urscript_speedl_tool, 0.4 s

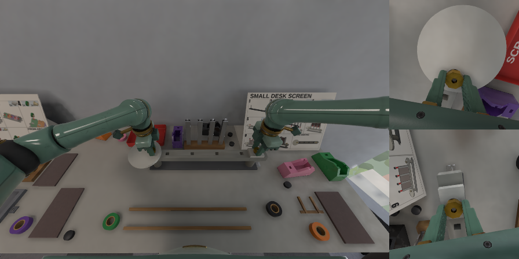R 266 464 314, -1 100 -1, 10 -1 -100, 27. L -181 463 313, 0 100 0, -11 0 99, 27. Base. Head 0 47. Camera 594, 0 73 68, 100 0 0

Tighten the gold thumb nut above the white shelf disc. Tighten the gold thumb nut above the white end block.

speedl(in_tool([0.000, 0.000, 0.000, 0.00, 0.00, 0.01]), a=5) # right
rq_move(160) # right
speedl(in_tool([0.000, 0.000, 0.000, 0.00, 0.00, 0.01]), a=5) # left
rq_move(160) # left
set_base([0.000, 0.000, 0.000])
set_head([0.00, 0.00])
